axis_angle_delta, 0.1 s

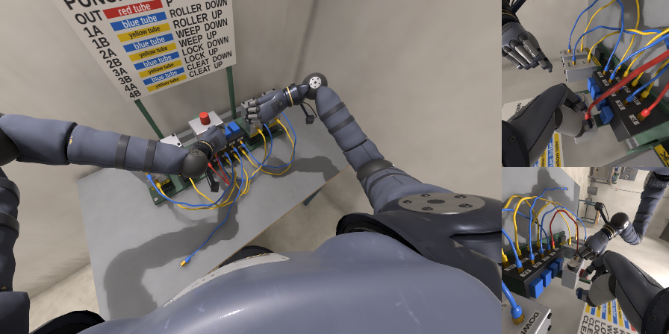R 564 -160 289, 68 53 -50, -61 79 0, 12, tips 15 28 124, 15 66 125, 7 44 75, -10 40 66, -21 39 60. L 546 0 220, 74 28 -61, -35 94 0, 2, tips 16 -33 124, 16 -55 125, 7 -45 63, -10 -43 56, -22 -41 51. Base. Camera 115 -22 696, 50 -16 -85, -30 -95 0

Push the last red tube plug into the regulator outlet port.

right position: 0.0 0.1 0.0; rotation: -0.99 0.13 -0.01 0.1; gripper: 1.1; thumb: 0.1 0.0 0.0; index: 0.0 0.0 0.0; middle: 0.0 0.0 0.0; ring: 0.0 0.0 0.0; little: 0.0 0.0 0.0
left position: 0.1 0.1 0.1; rotation: -0.07 -0.71 0.70 0.4; gripper: 0.0; thumb: 0.3 -1.8 -0.6; index: 0.3 1.5 -0.6; middle: 0.0 0.0 0.0; ring: -0.1 0.0 0.0; little: 0.1 0.1 0.1
base: 0.0 0.0 0.0
